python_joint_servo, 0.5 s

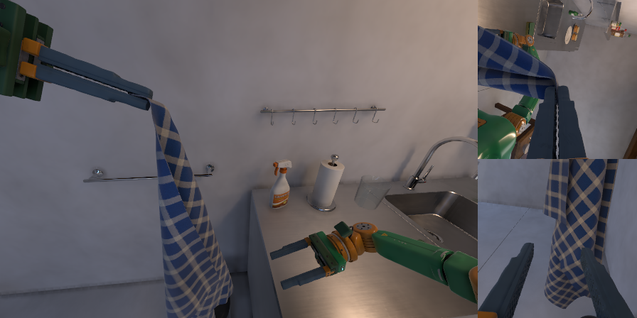R joints 90 60 -122 76 0 77 -119, 347 -125 1119, -11 96 -24, 99 11 -1, 54. L joints 130 22 -32 19 110 -116 -110, 359 93 1504, 7 -92 -38, 33 -34 88, 2. Torso joints 931. Head -5 28. Camera 146 -8 1528, 88 -8 -47, -9 -100 0
right.servo_j([1.563, 1.055, -2.128, 1.324, -0.001, 1.352, -2.075])
right.gripper.move(0.054)
left.servo_j([2.272, 0.384, -0.566, 0.340, 1.915, -2.031, -1.928])
left.gripper.move(0.002)
torso.move(0.931)
head.move(-0.088, 0.490)

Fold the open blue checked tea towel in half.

right.servo_j([1.565, 1.051, -2.125, 1.320, 0.000, 1.359, -2.072])
left.servo_j([2.268, 0.387, -0.566, 0.346, 1.922, -2.032, -1.932])
left.gripper.move(0.003)
